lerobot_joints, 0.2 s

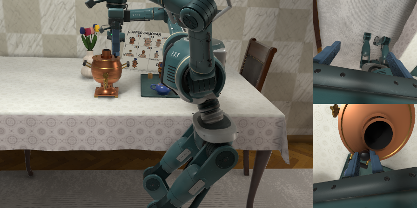R joints 2 116 -6 93 -64 85 -34, 364 -523 1024, 0 1 -100, 57 -82 -1, 24. L joints -13 144 46 95 145 -101 40, 352 224 1230, 0 0 -100, 0 -100 0, 110. Torso joints 340. Base. Camera 334 1353 1466, -11 -92 -37, -99 9 5
{"right_j1.pos": 2.3, "right_j2.pos": 115.8, "right_j3.pos": -6.2, "right_j4.pos": 93.4, "right_j5.pos": -64.0, "right_j6.pos": 85.3, "right_j7.pos": -34.2, "right_grip.pos": 22, "left_j1.pos": -12.8, "left_j2.pos": 143.6, "left_j3.pos": 46.0, "left_j4.pos": 94.9, "left_j5.pos": 145.1, "left_j6.pos": -101.2, "left_j7.pos": 39.9, "left_grip.pos": 100, "t1.pos": 340.1, "forward.pos": 0.0, "left.pos": 0.0, "turn_left.pos": 0.0}

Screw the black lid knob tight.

{"right_j1.pos": 2.2, "right_j2.pos": 116.5, "right_j3.pos": -6.8, "right_j4.pos": 93.4, "right_j5.pos": -63.3, "right_j6.pos": 84.6, "right_j7.pos": -29.1, "right_grip.pos": 20, "left_j1.pos": -12.8, "left_j2.pos": 143.6, "left_j3.pos": 46.0, "left_j4.pos": 94.9, "left_j5.pos": 145.1, "left_j6.pos": -101.2, "left_j7.pos": 39.9, "left_grip.pos": 100, "t1.pos": 340.1, "forward.pos": 0.1, "left.pos": 0.1, "turn_left.pos": 0.0}
